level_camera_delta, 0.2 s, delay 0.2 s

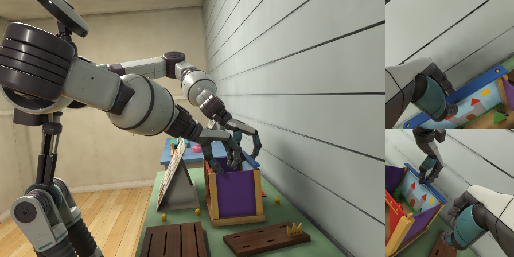R 89 248 1013, 27 95 14, 85 -30 43, 27, tips 22 34 153, 30 81 155, 6 81 154. L 208 271 1240, 7 100 -1, -100 7 -2, 18, tips 22 -34 154, 30 -73 155, 6 -73 154. Base. Camera 1252, -1 11 99, 100 9 0

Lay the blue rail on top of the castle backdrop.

R500500500t500499500i499500499 L500507499500500500485t503481495i500515494m500504498 B500500500
